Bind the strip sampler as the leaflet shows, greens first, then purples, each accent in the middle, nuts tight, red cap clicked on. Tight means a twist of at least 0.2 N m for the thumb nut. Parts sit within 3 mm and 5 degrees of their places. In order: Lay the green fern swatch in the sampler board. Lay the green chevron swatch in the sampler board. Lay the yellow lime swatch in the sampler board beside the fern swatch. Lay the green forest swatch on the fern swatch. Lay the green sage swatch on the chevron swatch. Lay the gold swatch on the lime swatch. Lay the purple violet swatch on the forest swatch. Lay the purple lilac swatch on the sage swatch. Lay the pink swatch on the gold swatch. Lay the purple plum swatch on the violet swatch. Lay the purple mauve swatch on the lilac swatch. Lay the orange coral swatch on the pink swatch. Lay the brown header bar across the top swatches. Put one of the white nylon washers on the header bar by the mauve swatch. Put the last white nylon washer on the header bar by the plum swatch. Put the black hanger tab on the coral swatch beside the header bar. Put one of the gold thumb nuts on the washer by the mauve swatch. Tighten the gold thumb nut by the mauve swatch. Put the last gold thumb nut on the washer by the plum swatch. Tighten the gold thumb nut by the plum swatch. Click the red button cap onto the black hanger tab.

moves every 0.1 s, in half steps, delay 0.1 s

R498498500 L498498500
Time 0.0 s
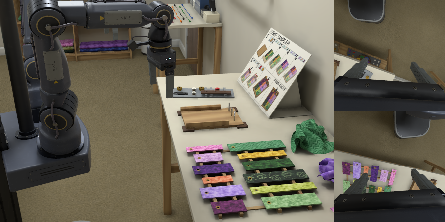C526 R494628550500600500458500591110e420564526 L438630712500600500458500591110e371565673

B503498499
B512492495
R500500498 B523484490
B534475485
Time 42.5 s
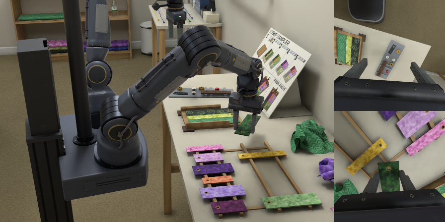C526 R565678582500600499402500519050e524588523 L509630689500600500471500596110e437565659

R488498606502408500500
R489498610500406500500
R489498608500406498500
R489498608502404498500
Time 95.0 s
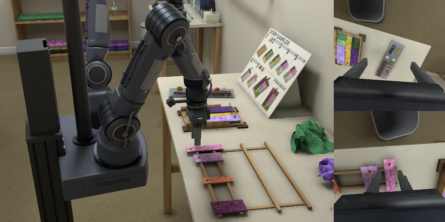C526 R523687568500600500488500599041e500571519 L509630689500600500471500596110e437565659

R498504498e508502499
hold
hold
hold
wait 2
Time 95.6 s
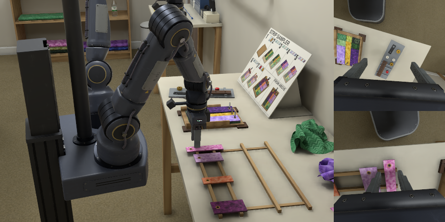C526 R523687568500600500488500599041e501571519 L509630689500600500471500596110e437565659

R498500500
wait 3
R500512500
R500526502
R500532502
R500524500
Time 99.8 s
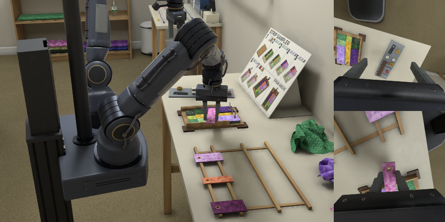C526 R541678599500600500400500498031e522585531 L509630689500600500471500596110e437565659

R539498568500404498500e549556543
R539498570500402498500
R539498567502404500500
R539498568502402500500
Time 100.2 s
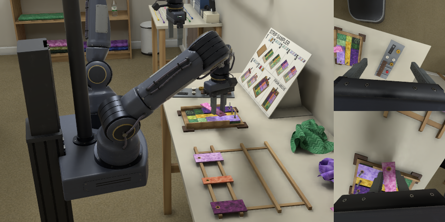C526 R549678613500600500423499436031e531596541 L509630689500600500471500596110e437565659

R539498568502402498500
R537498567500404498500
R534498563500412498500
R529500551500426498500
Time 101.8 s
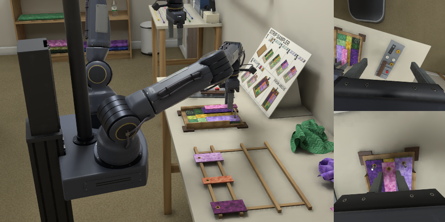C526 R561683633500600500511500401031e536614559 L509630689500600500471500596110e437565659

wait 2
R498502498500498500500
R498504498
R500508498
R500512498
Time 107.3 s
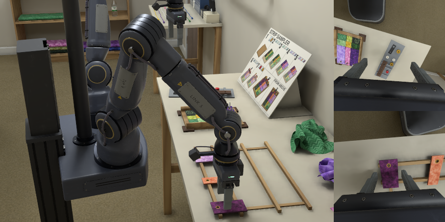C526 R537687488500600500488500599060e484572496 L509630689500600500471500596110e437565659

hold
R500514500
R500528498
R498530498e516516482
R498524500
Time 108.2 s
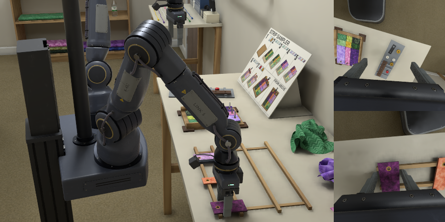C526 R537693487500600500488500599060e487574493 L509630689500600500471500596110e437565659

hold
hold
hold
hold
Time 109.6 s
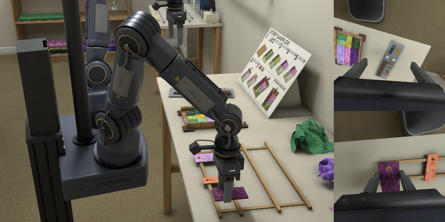C526 R537680487500600500488500599050e479569499 L509630689500600500471500596110e437565659

R498488500
hold
hold
hold
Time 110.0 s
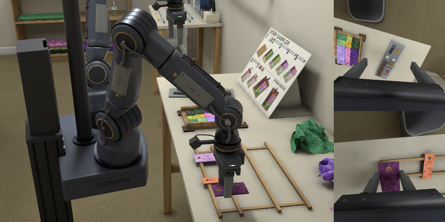C526 R537678487500600500488500599050e479569499 L509630689500600500471500596110e437565659

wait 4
R499498514500490500500
R501498534500480500500
R506498562500466500500
R508498584500452500500
R513498607500438498500
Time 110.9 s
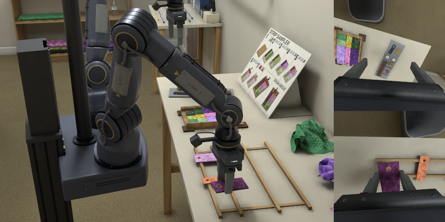C526 R539678499500600500466500594050e479569500 L509630689500600500471500596110e437565659

R514500625500428500500
R517498635500424500500
R517498635502422500500
R517498633502424500500e562524498
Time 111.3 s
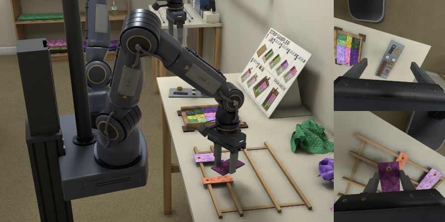C526 R542678522500600499428500569050e487571500 L509630689500600500471500596110e437565659

R517498635502422500500e575530503
R517498635502422500500e584534514
R518498637500422500500e591538527
R517498633500424498500
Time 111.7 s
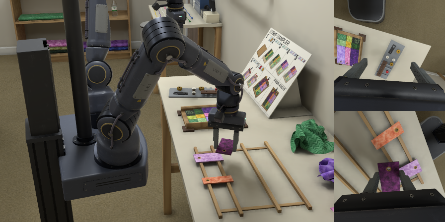C526 R547678553500600500401500513050e503578503 L509630689500600500471500596110e437565659

R517498633502424498500
R517498633502424500500
R517498635500422500500
R517498633500424500500
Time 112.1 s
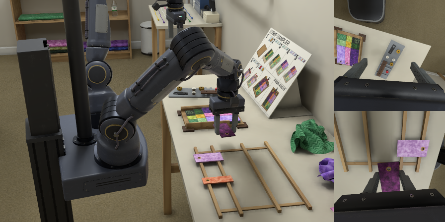C526 R550678577500600500406500466050e521587516 L509630689500600500471500596110e437565659

R517498633502424498500
R517498635502422498500
R517498635502422500500e547564606
R518498637500422500500e537568613
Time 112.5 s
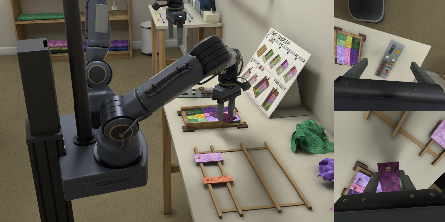C526 R554678605500600500438500421050e533599536 L509630689500600500471500596110e437565659

R519498631502424498500
R516498621502430498500
R515498609502436498500
R511502589502448498500
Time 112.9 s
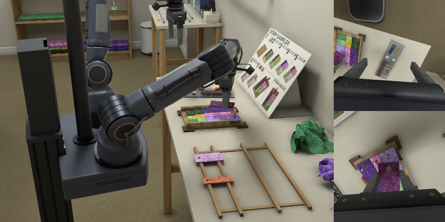C526 R558678635499600499492499400050e535611560 L509630689500600500471500596110e437565659

R508506565502460498500
R506516538502476500500
R503520514
R502514500
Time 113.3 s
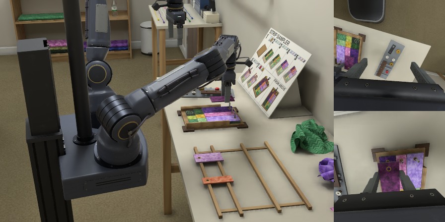C526 R559681644500600500511500401050e533616570 L509630689500600500471500596110e437565659

hold
hold
hold
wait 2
R500498496
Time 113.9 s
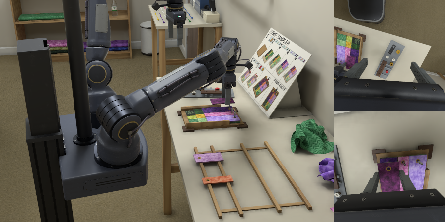C526 R559682644500600500511500401050e533617570 L509630689500600500471500596110e437565659

hold
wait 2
R500502498
R500506500
R500510500
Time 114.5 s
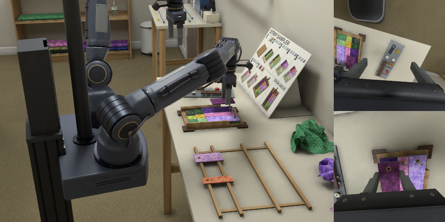C526 R560683644500600500511500401050e533617570 L509630689500600500471500596110e437565659

R500512498
R500522496
R498530496
R498532498
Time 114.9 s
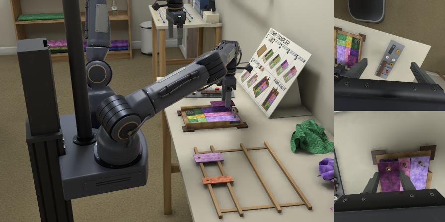C526 R560687644500600500511500401050e533619570 L509630689500600500471500596110e437565659

R500524498500500500514
R500514498500500500506
hold
hold
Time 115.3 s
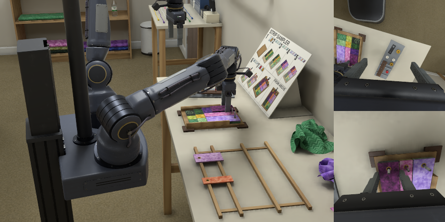C526 R560690644500600500511500401056e534620571 L509630689500600500471500596110e437565659

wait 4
R498482496
R498464496e498492498
R497438494500504498500e494478497
R494428484500512498504e495468486
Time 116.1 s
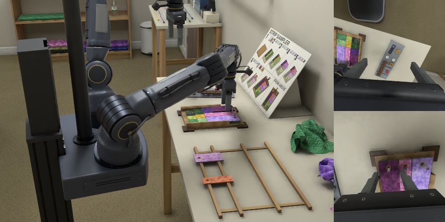C526 R560686644500600500510500401056e533618570 L509630689500600500471500596110e437565659

R483438453500544500500
R474466418500578502500
R468488397500598500500
R463500389500606500500
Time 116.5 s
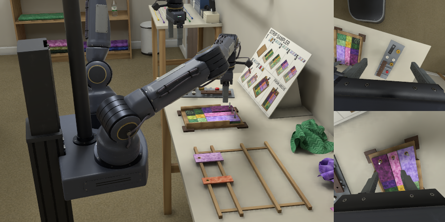C526 R556676633500600500473500404060e534606555 L509630689500600500471500596110e437565659

R461506389500608502500
R463506389500608502500e479442406
R463506389500606502500e469444415
R463508389500608502500e458442420
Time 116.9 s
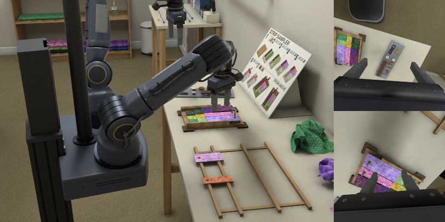C526 R549677611501600500414501448060e529593536 L509630689500600500471500596110e437565659

R463508389500608502500e447442427
R463506391500606500500e441446435
R463506389498608500500
R463506391500608502500
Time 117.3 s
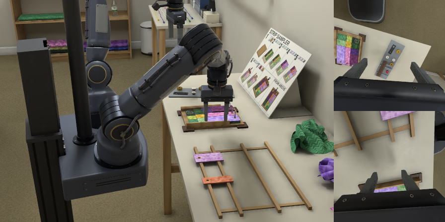C526 R541678589501600500402501522060e517581522 L509630689500600500471500596110e437565659

R463506391500608502500
R463506391500606502500
R466506401500598500500
R469506415500586500500
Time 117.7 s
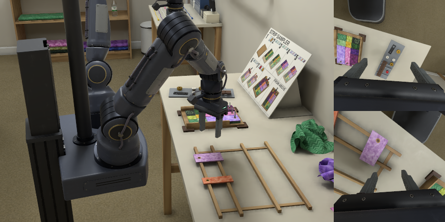C526 R533680564500600501451500587060e501572512 L509630689500600500471500596110e437565659

R475516430500568500500
R481528448498550502500
R489532471498528502500
R495526488500512500500
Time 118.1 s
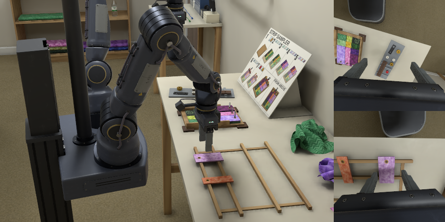C526 R530684554500600500486500599060e496570510 L509630689500600500471500596110e437565659

R498516496
hold
hold
R498498500
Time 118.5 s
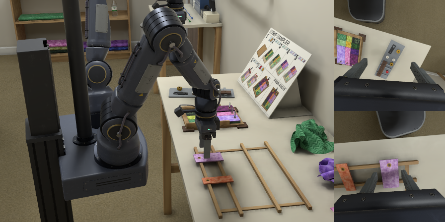C526 R530687553500600500488500599060e497571510 L509630689500600500471500596110e437565659

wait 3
R498500502
hold
hold
R500498498
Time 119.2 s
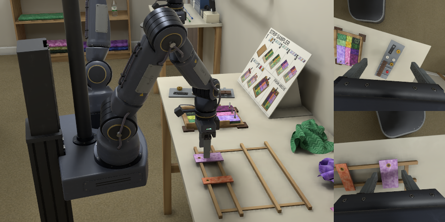C526 R530687553500600500488500599060e497571511 L509630689500600500471500596110e437565659

hold
R498506498
R498520500
R498528500
R498528500
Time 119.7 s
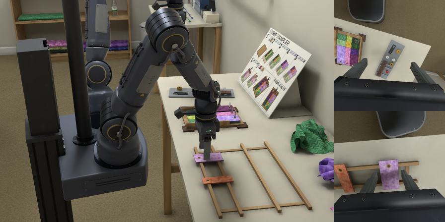C526 R530691553500600500488500599060e500572511 L509630689500600500471500596110e437565659

R498520498
hold
hold
hold
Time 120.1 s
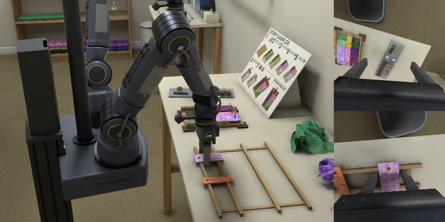C526 R530693553500600500488500599060e502573512 L509630689500600500471500596110e437565659

R498498500500500500486
hold
hold
hold
hold
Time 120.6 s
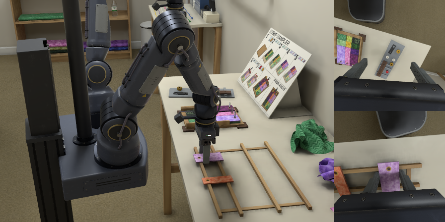C526 R529693553500600500488500599050e502573512 L509630689500600500471500596110e437565659

hold
R500494498500500500495
R500484498
R498468500
R496454500
R498448500
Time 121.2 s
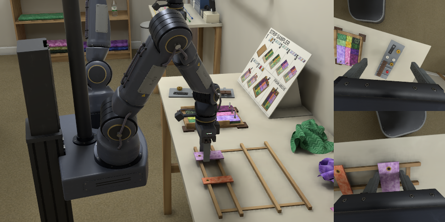C526 R530689553500600500488500599050e497571511 L509630689500600500471500596110e437565659

R500452498
R500460498
R498472500
R498482500
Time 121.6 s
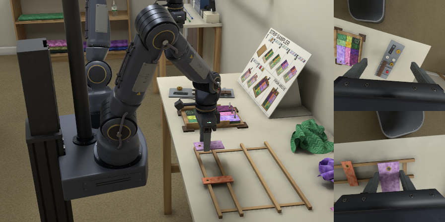C526 R530679553500600500488500599050e491569509 L509630689500600500471500596110e437565659

hold
hold
hold
R503500508500490500500
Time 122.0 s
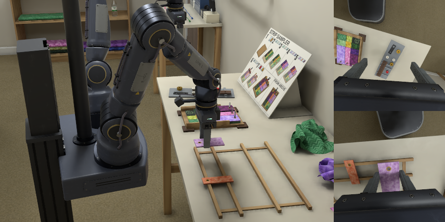C526 R530678553500600500488500599050e490568509 L509630689500600500471500596110e437565659

R508500519500476500500
R515498533500456500500e535514505
R518498544500442500500e545518506
R526498556500426498500
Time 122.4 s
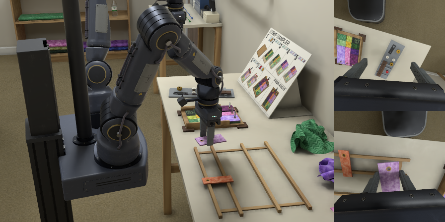C526 R533678560500600500461500592050e496571510 L509630689500600500471500596110e437565659

R529498566500414498500
R531498573500406500500
R531498573500406500500
R533498571500408500500
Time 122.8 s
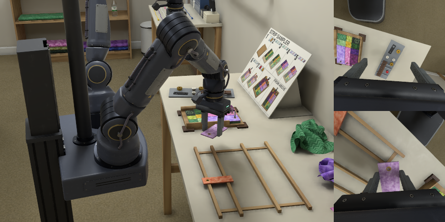C526 R539678574500600500414500551050e509577515 L509630689500600500471500596110e437565659

R533498573502404498500
R533498573502404500500e563548532
R531498571500406500500e560550534
R533498573500404498500e556552541
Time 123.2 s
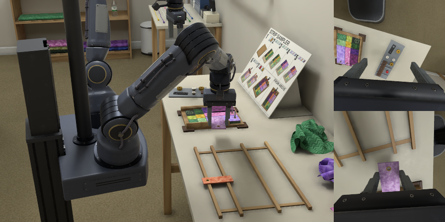C526 R547678591499600500402499479050e522586522 L509630689500600500471500596110e437565659

R531498573500404498500
R531498573500404500500
R531498571502406500500
R533498571502406498500
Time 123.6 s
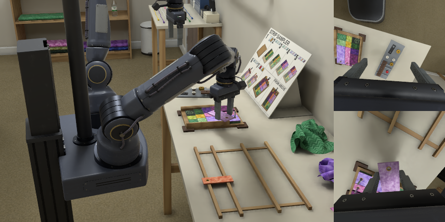C526 R553678604499600500431499428050e531596532 L509630689500600500471500596110e437565659

R533498571502406498500
R531498567500412498500
R526498558500422500500e519546554
R521502548500436500500e514542545
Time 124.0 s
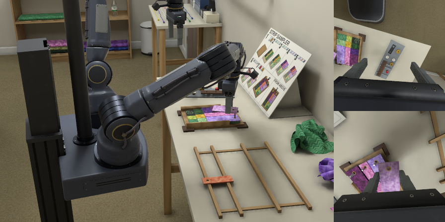C526 R560678619500600500492499400050e536606544 L509630689500600500471500596110e437565659

R515508535502450500500
R510516521502470498500
R503520508
R498516500500498500500
